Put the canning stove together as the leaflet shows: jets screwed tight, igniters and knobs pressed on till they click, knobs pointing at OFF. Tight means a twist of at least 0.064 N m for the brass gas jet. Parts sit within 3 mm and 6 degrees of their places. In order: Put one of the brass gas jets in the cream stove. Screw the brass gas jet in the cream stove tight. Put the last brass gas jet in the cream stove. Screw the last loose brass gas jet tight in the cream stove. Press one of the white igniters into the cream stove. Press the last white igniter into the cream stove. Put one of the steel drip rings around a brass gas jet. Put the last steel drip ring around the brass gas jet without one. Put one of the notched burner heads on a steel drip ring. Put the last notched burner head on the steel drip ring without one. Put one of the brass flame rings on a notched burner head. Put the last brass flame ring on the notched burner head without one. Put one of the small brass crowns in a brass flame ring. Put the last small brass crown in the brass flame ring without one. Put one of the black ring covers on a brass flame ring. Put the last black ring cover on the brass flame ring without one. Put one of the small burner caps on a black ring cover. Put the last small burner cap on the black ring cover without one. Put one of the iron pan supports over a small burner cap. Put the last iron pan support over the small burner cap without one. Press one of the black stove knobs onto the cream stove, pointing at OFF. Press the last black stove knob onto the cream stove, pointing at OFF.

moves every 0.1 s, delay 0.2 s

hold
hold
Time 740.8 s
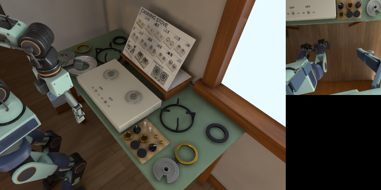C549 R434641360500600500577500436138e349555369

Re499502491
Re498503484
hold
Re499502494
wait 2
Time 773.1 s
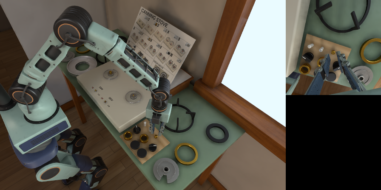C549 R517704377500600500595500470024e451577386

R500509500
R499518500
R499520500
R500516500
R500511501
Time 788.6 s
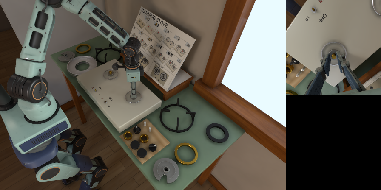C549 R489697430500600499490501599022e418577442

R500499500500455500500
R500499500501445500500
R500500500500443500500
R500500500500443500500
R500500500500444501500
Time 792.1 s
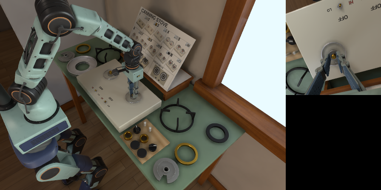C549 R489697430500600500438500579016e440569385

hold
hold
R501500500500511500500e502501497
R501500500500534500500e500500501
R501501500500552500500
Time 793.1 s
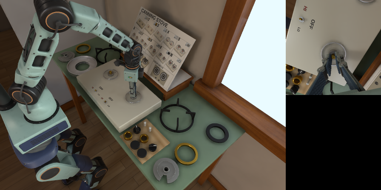C549 R489697430500600500541500591013e437567392

R501501499500559500500
R501501499499559500500
R501501499499559500500
R501501499499559500500
R500501499499559500500
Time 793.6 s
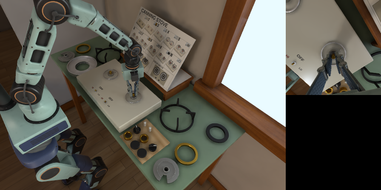C549 R489697430499600500600500505013e434566399

R500501499499559500500
R500501499500559500500
R500501499499559500500
R500501499499558500500
R499501499499559500500
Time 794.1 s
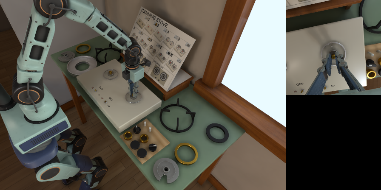C549 R489697430500600501559501419013e431565405

R499501499499558500500
R499501499499557500500
R499501499500558500500
R499501500500558500500
R499500500499558500500
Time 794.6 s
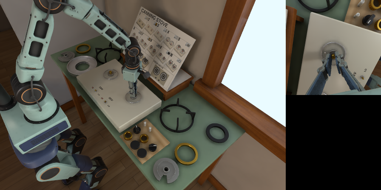C549 R489697430500600501446500416013e428566413

R500501500499558500500
R500501500500559500500
R500501500500559500500
R500501500499552500500
R500501500499539500500
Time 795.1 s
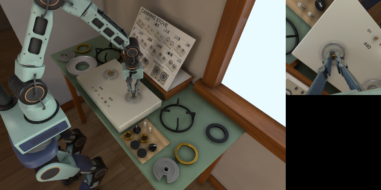C549 R489697430500600500401500511013e425567421

R500501500500529500500
R500500500500526500500
R500500500500525500500
R500501500500525500500
R500501500500525500500
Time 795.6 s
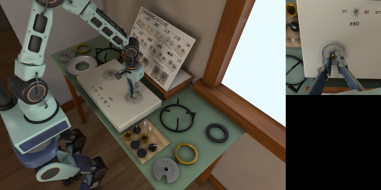C549 R489697430500600500424500565013e423569426

R501500500500525500500
R501500500500521500500
hold
R500500500500499500500
hold
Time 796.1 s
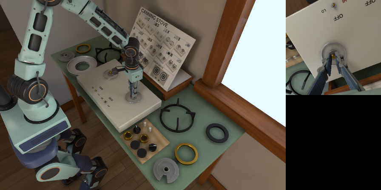C549 R489697430500600500452500588013e422570429

hold
hold
hold
R500500500500506500500
R500500500500512500500
R500500500500510500500
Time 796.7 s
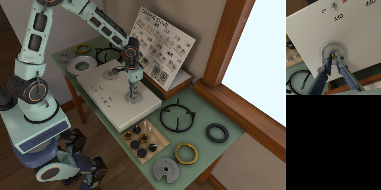C549 R489697430500600500453500588013e422570430

hold
hold
R500500500500500500514
R500500500500500500508
hold
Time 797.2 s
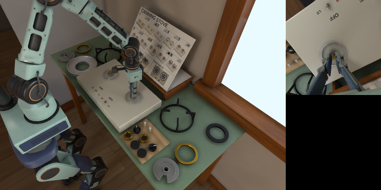C549 R489697430500600500460500592014e421570430

hold
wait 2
R501491499
R502483497500499500500
R504483491500493500500
R507490484500484500500
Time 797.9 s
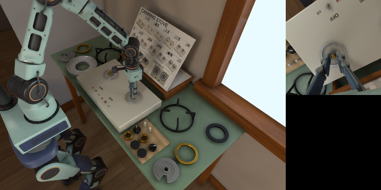C549 R489694430500600500460500592021e420569429

R512497474500472500500
R516501466500462500500
R517505464500457500500
R516508466500454500500
R515510468500454500500
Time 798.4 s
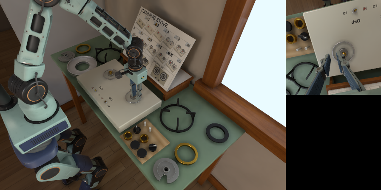C549 R495691417500600500422500563021e427567419

R515512467500454499500
R513515467500457499500
R512517468500461499500
R510518476500473500500
R507517486499485500500
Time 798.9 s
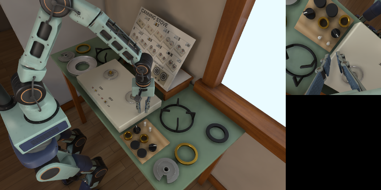C549 R502698399500600500401500485021e439570408

R503511495499493499500
R501503499500498499500
hold
R499500500
R499502500
